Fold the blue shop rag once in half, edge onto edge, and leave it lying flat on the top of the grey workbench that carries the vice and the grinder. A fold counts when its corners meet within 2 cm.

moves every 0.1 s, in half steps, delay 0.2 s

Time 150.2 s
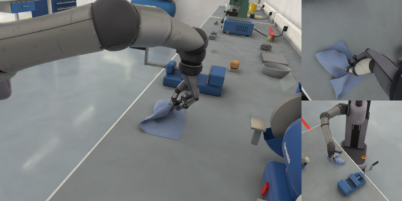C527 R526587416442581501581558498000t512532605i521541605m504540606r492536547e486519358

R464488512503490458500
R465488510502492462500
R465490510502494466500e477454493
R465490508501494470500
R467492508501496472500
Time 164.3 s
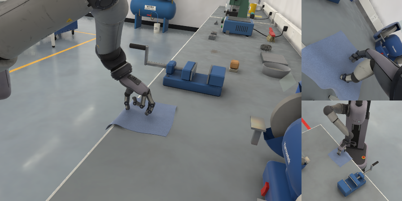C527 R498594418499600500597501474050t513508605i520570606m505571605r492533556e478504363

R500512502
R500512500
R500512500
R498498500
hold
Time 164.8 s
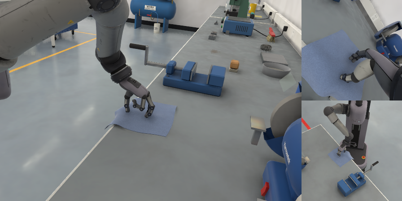C527 R499596418499600500597501474050t513508605i520570606m505571605r492533556e479505364

hold
hold
hold
hold
R500504502
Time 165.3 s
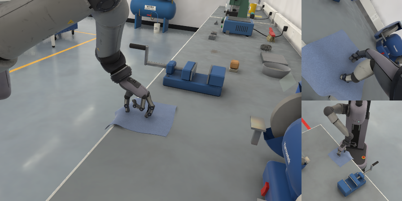C527 R498596418499600500597501474050t513508605i520570606m506571605r492533556e479505364

R502508504
R516508516500506500500
R531508528500510500500
R533508528500510502500
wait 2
Ri501502500
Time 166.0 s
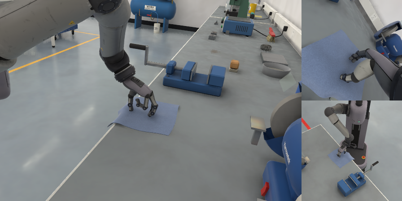C527 R501596420500600500596501471049t513508605i520570605m505570605r492533556e479507367

hold
Rm500501501
hold
hold
Ri500502500
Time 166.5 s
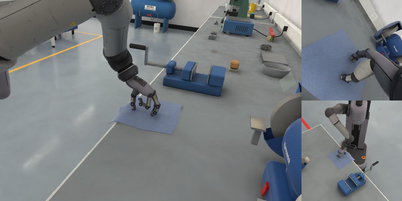C527 R503596422499600500595501469050t513508605i520570605m505570605r492533556e479507368

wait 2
Ri500503500
R500502502
R500494502
R494484501498500496500
R482472502494500483500i501500500m500501501
R464464502491500471500i500498500
R446466500486500460500
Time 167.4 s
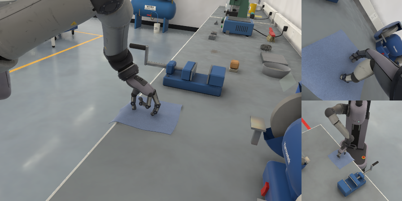C527 R503595422500600500595500469051t513508605i520573605m505571606r492533556e479507368

R432472500487500456500m500499499
R422480499485500452500
R415490501485500450500
R411502502483500450500
R415518503483500450500
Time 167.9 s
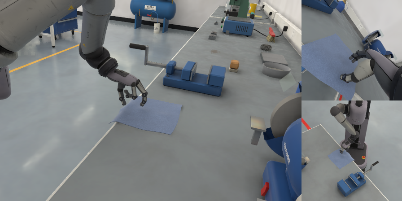C527 R495590421522597493592476470050t513508605i520571605m505571605r492533556e473501378

R423536503483500450500
R443548502485500454500
R474556497486500460500
R503550492491500471500
R525540489
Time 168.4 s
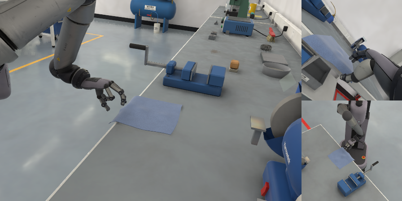C527 R480594421555582482578442475050t513508605i520571605m505570605r492533556e462508403

R536526486
R540514486498500498500
R538506488
R535502490
R527500491
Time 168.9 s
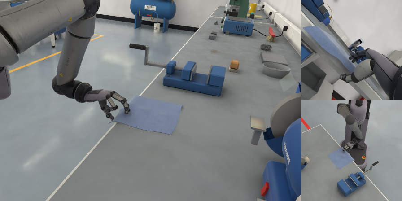C527 R485601419563575479571434477050t513508605i520571605m505570605r492533556e460517410

R517498494
hold
hold
hold
hold
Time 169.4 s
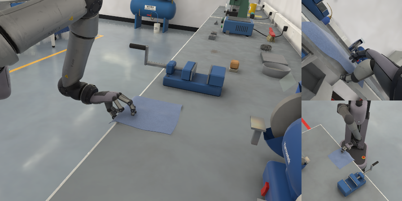C527 R489601418563575479571434477050t513508605i520571605m505570605r492533556e462516408

hold
R498492502t500504500i500496500m500496500
R496484502t500505500i500495500m500495500
R492476501i500495500m500495500
R490474503t500504500i500495500m500495500
R485474504t500504500i500495500m500495500
R483474506t500504500i500495500m500495500
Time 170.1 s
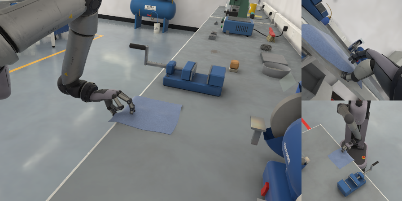C527 R489599418563575479571434477041t513512605i520566605m505565605r492533556e462514408

R481480506t500504500i500495500m500495500
R481484506t500504500i500495500m500495500
R485488504t500505500i500495500m500495500
Rt500505500i500495500m500495500
R494496501t500505500i500495500m500495500
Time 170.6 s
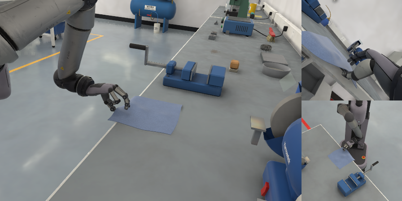C527 R486595419563575479571434477028t513518605i520559605m505558605r492533556e460511407

R494500501t500505500i500495500m500495500
R494500501t500505500i500495500m500495500
R492502503t499505500i500495500m500495500
R494502503t499505500i500495500m500495500
R494504503t500505500i500494500m500495500
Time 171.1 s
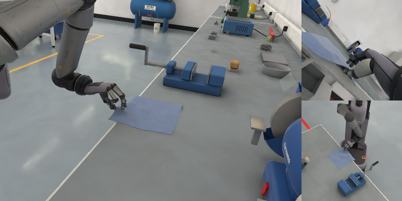C527 R485594419563575479571434477013t513525605i520551605m505551605r492533556e460511407

R494504501t500506500i500494500m500495500
R492504501t500506500i500494499m500495500
R494504501t500506500i500494499m500495500
R496500502t500508499i499495498m500493499
R502486498505500511500t500506498i499497499m500496498
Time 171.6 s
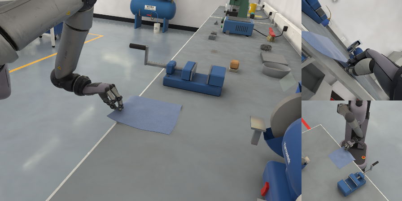C527 R483595420563575479571434477000t513531605i521543606m505544606r492533556e459512408

R510470497507500523500t500513496i498495498m499493496r500500499
R523450493512500536500t501517495i498494498m498491495r500500497
R533438490513500542500t501518494i498493497m499490495
R544434487515498546500m499490495
R554438484515498546500i497493497r500500498
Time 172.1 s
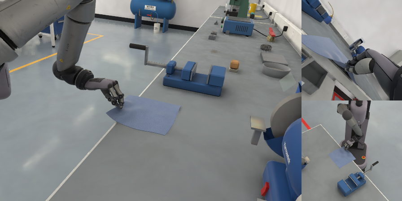C527 R485591419553583482578444474000t513533606i521540605m505543607r492534554e462507402

R563446481517500548500t500517494r500500498
R571456478517500548500r500500498
R577468476517500548500r500500498
R575480476515498544500r500500498
R556490482513498532500r500501498
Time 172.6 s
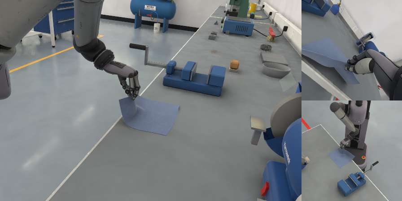C527 R495581416525596491592474470000t513534605i521541605m505544607r492534551e469495374

R533494490r500501498
R512496497503500508500
Rr500501499
Rr500501499
Rr500501499
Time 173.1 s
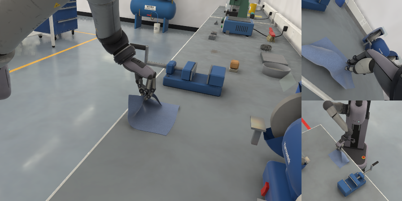C527 R503579414508600498595492470000t513535605i521542605m505544608r492535548e473496358

R498500500r500501499
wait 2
R513498495501488506500
R525498491504478515500
R538498486506468523500
R542500483505464529500
R546504485505464531500
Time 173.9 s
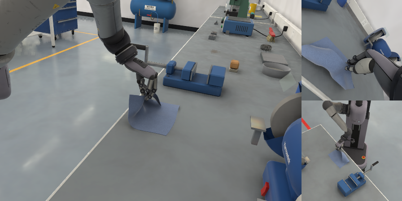C527 R505579413505600498596495474000t513535605i521542605m505544608r492536547e473497355

R548510485504466533500
R552520486504474537500
R552528486502480536500
R538524488501488528500
R521514494
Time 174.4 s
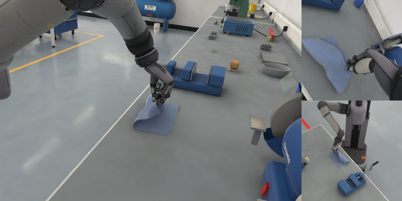C527 R513581410484599500599516496000t512535605i521542605m505544608r492536547e476504344

hold
hold
hold
hold
hold
